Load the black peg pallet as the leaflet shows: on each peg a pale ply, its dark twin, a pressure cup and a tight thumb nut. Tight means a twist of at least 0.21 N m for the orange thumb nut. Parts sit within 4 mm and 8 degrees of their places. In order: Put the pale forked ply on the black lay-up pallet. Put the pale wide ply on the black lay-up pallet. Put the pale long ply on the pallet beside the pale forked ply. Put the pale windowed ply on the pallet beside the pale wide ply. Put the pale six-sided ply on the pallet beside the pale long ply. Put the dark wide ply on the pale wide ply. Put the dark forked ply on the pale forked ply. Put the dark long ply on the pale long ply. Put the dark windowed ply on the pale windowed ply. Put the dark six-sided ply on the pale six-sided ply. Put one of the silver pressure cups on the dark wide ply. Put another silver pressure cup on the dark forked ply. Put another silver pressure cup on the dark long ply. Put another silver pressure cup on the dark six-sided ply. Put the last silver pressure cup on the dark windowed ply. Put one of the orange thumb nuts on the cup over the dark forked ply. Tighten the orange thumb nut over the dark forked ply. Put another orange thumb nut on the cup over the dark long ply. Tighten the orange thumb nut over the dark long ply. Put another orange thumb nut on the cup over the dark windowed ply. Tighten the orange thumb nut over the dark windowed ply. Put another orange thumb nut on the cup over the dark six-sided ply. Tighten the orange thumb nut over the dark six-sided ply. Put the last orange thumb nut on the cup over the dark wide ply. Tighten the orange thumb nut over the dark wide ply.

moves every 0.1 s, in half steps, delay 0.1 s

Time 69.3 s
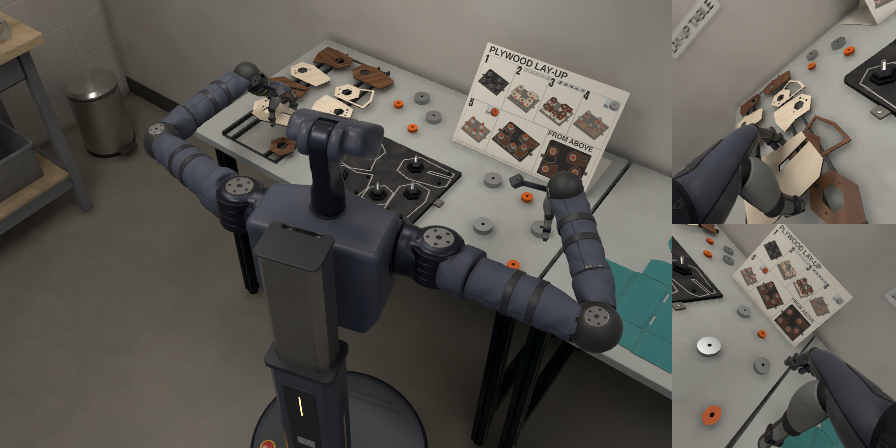C546 R615802531500600500540500592096t515488623i521606624m504606625r487607622l472604602e605768430 L452817662500600501439501421077t515498624i524406625m506405625r490458557l478459551e381775586

L610500447
L612500445
L612500445e560498537
L610500445e566492537
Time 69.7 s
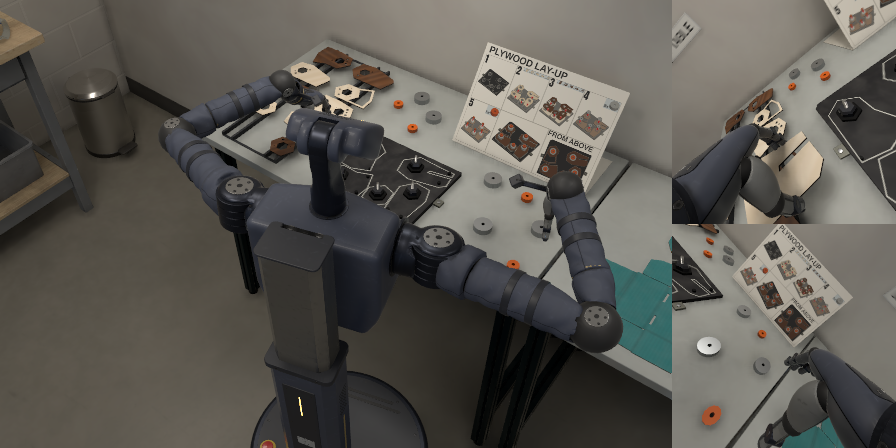C546 R614802532500600500540500592096t515488623i521606624m504606625r487607622l472604602e605768430 L480817649501600501439501421077t515498624i524406625m506405625r490458556l478459551e394776595

L610498445500502500500
L610500445
L610498445
L610500445
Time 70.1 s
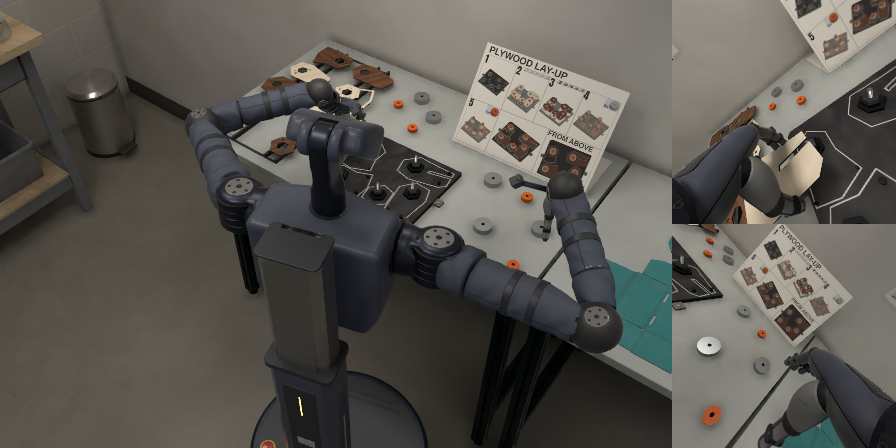C546 R614802532500600500540500592096t515488623i521606624m504606625r487607622l472604602e605768430 L505817637500600501438501421077t515498624i524406625m506405625r490458556l478459551e412776603

L610500447e597496520
L610500445e601492514
L610498445e608496505
Re500502500 L608500445500502500500e608496499
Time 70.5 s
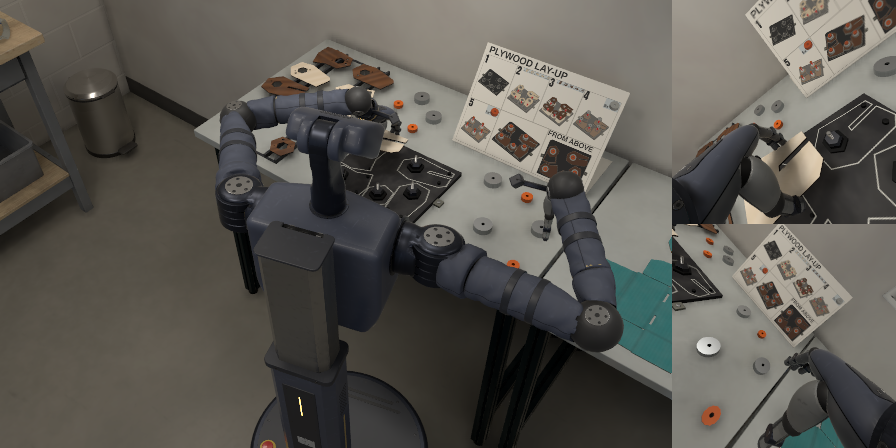C546 R614803532500600500540500592096t515488623i521606624m504606625r487607622l472604602e605767430 L529817626500600501438501421077t515498624i524406625m506405625r490458556l478459551e436775606

L604500448
L596504452
L575510465
L539526480
